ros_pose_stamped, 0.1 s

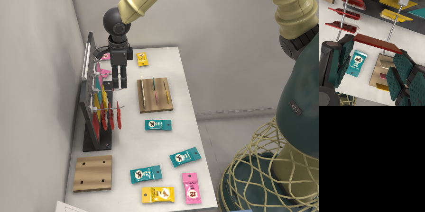R 774 -293 287, 8 1 -100, -15 -99 -2, 59. Base. Camera 836 439 951, -19 -63 -75, -96 28 0
pose: {position: {x: 0.7743, y: -0.2932, z: 0.2867}, orientation: {x: -0.996, y: 0.077, z: -0.040, w: 0.007}}
gripper: {position: 0.0590}
base: {forward: 0.0000, left: 0.0000, turn_left: 0.000}

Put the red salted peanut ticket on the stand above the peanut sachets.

pose: {position: {x: 0.8215, y: -0.2614, z: 0.2983}, orientation: {x: -0.996, y: 0.086, z: -0.039, w: 0.003}}
gripper: {position: 0.0543}
